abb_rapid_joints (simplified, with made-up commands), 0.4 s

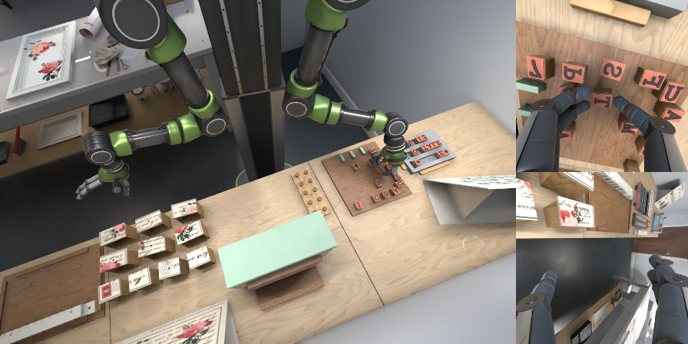R joints 70 -15 125 0 -100 0, 217 -595 1082, 26 -72 -65, 22 -61 76, 126, tips 0 -75 146, 12 74 147, -12 74 147. L joints 70 -19 101 33 -61 119, 227 475 893, -3 -2 -100, 94 33 -4, 32, tips 0 25 145, 12 -24 147, -12 -24 147. Torso joints 828. Base. Camera 611 -22 1799, -46 -2 -89, 15 98 -10
T_ROB_R: MoveAbsJ [70.0,-15.0,125.2,0.2,-100.4,0.1], v10, fine, tool0;
T_ROB_R: g_MoveTo 126.1;
T_ROB_R: Set_thumb [0.0,-74.9,145.6];
T_ROB_R: Set_index [11.5,73.7,146.7];
T_ROB_R: Set_middle [-11.5,73.7,146.7];
T_ROB_L: MoveAbsJ [69.7,-18.6,100.7,33.1,-60.5,118.6], v10, fine, tool0;
T_ROB_L: g_MoveTo 32.3;
T_ROB_L: Set_thumb [0.0,25.2,145.4];
T_ROB_L: Set_index [11.5,-24.4,146.8];
T_ROB_L: Set_middle [-11.5,-24.0,146.8];
Set_torso [828.2];
Set_base [0.0,0.0,0.0];

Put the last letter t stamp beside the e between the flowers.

T_ROB_R: Set_index [11.5,73.6,146.8];
T_ROB_R: Set_middle [-11.5,73.6,146.8];
T_ROB_L: MoveAbsJ [69.6,-18.6,100.4,33.2,-60.2,118.4], v10, fine, tool0;
T_ROB_L: g_MoveTo 26.3;
T_ROB_L: Set_thumb [0.0,21.3,145.4];
T_ROB_L: Set_index [11.5,-19.4,146.8];
T_ROB_L: Set_middle [-11.5,-18.9,146.8];
